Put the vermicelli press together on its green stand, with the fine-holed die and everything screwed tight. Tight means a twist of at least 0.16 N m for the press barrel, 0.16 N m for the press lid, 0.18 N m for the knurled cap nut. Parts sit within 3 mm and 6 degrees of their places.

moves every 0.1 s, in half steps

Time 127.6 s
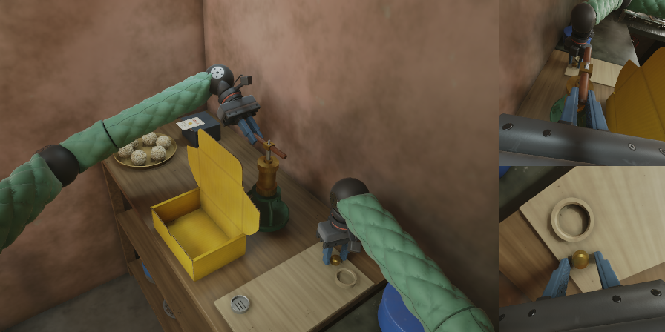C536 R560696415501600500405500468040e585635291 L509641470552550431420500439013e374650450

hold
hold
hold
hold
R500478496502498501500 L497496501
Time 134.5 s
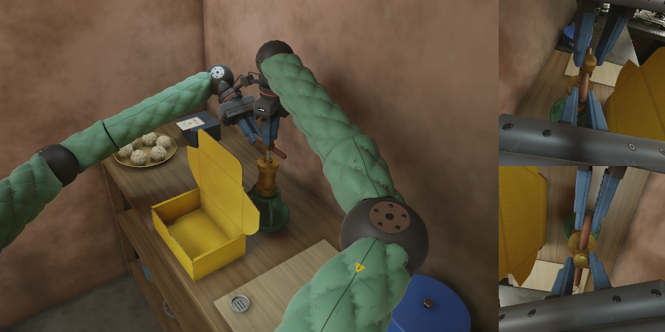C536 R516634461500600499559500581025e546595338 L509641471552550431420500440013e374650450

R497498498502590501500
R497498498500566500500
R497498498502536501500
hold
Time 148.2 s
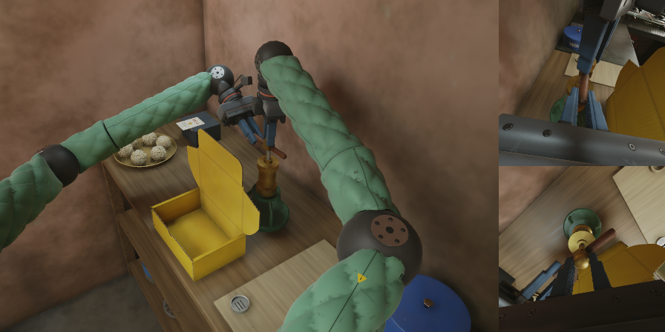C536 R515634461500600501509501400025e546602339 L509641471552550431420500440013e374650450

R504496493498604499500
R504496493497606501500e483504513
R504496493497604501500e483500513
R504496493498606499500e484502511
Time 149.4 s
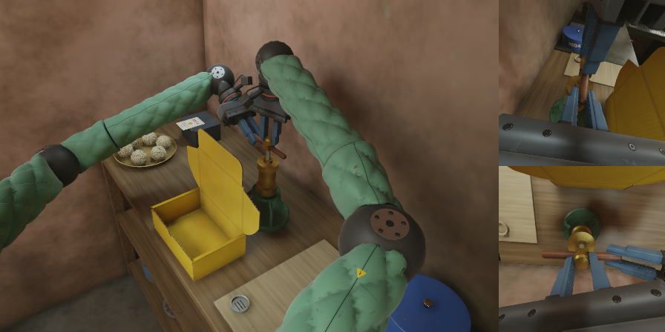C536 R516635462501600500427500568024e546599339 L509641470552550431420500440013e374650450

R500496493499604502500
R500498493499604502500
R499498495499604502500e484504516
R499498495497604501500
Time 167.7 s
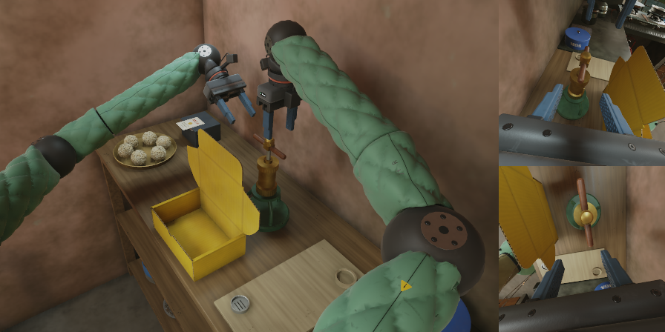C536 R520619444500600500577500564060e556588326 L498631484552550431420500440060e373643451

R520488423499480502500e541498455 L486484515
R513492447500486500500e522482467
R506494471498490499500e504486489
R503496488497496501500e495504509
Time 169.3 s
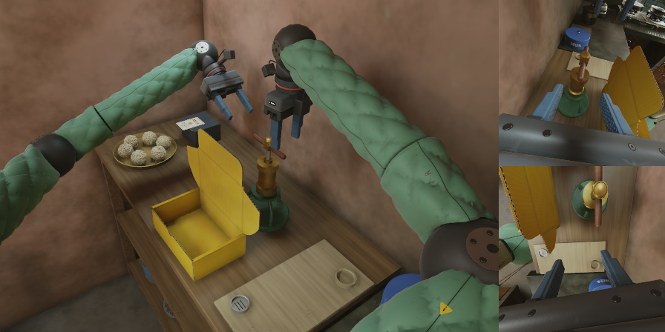C536 R523618435499600499570501571060e563584316 L497629486552550431420500440060e373642451

hold
hold
hold
hold
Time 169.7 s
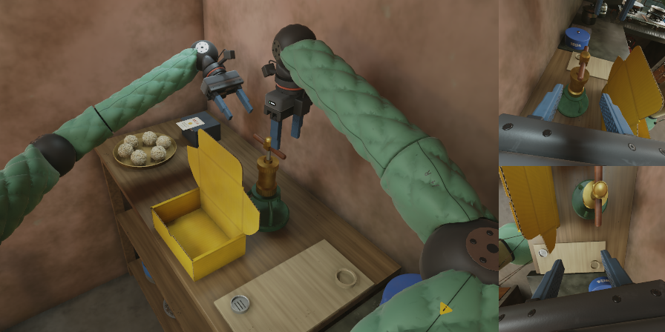C536 R523618435499600499570501571060e563584316 L497629486552550431420500440060e373642451

done
